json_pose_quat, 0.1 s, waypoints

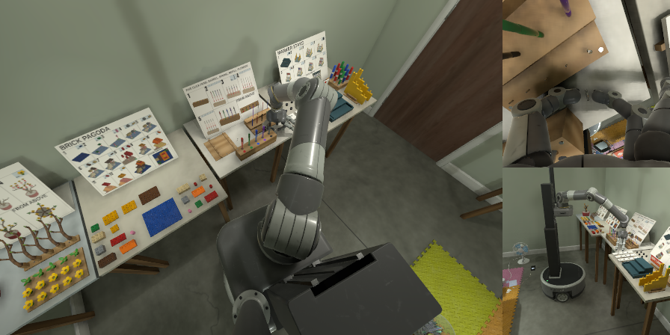R 659 -344 785, -2 -8 -100, -41 -91 8, 17, tips 0 -21 157, 30 124 157, 0 19 160, -30 124 157. Base. Head -25 60. Camera 0 128 1701, 45 -21 -87, -42 -91 0
{"arm": {"position": [0.659, -0.344, 0.785], "rotation": [0.042, 0.976, -0.212, 0.000], "gripper": 0.017, "thumb": [0.000, -0.021, 0.157], "index": [0.030, 0.124, 0.157], "middle": [0.000, 0.019, 0.160], "ring": [-0.030, 0.124, 0.157]}, "base": [0.000, 0.000, 0.000], "head": [-0.436, 1.046]}

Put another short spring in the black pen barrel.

{"arm": {"position": [0.659, -0.345, 0.783], "rotation": [0.040, 0.977, -0.208, -0.002], "gripper": 0.008, "thumb": [0.000, -0.017, 0.158], "middle": [0.000, 0.014, 0.160], "ring": [-0.030, 0.125, 0.156]}, "head": [-0.444, 1.045]}
